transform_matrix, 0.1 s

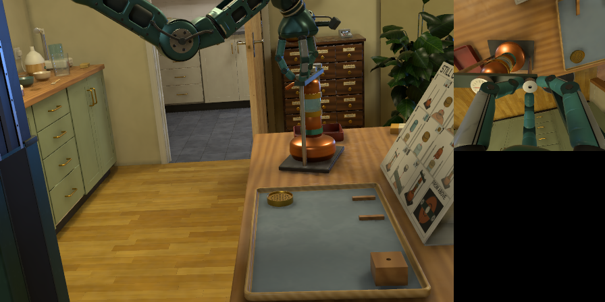R 576 288 258, 0 0 -100, -69 -73 0, 25, tips 0 -20 153, 20 12 153, -17 10 152. Base. Camera 625 -1021 484, -18 94 -30, 98 16 -9
matrix: 0.726 -0.688 0.000 0.576 -0.688 -0.726 0.004 0.288 -0.003 -0.003 -1.000 0.258; gripper: 0.025; thumb: 0.000 -0.020 0.153; index: 0.020 0.012 0.153; middle: -0.017 0.010 0.152
base: 0.000 0.000 0.000

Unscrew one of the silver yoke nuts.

matrix: 0.804 -0.594 -0.001 0.575 -0.594 -0.804 0.004 0.287 -0.003 -0.003 -1.000 0.258; gripper: 0.024; thumb: 0.000 -0.021 0.152; index: 0.021 0.011 0.152; middle: -0.013 0.008 0.152
